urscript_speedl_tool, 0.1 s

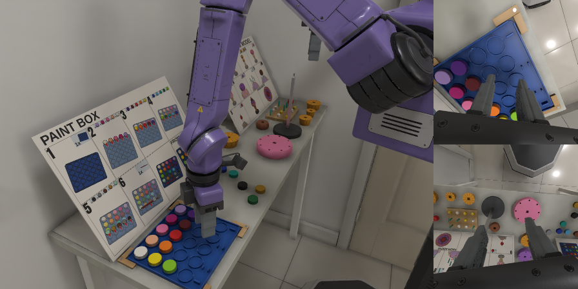R 290 246 969, 0 100 0, -23 0 -97, 60. L -28 499 514, -1 100 0, 37 0 -93, 34. Base. Camera 1335, 0 50 87, 100 0 0

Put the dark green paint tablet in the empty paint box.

speedl(in_tool([0.000, 0.000, 0.000, 0.00, 0.00, 0.00]), a=5) # right
rq_move(93) # right
speedl(in_tool([0.192, -0.080, 0.002, 0.02, 0.04, -0.21]), a=5) # left
rq_move(162) # left
set_base([0.000, 0.000, 0.00])
